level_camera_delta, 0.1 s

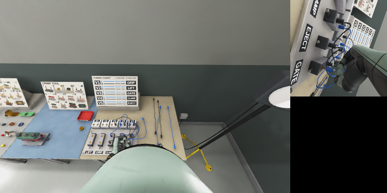R -124 801 254, 76 41 51, -56 0 83, 0, tips 21 48 130, 25 64 132, 8 55 75, -14 52 67. Base. Head 0 49. Camera 903, 0 75 66, 100 0 0

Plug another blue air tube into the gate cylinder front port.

R500506500500500500500t503514491i503487491m500500500r500501499 B500500500
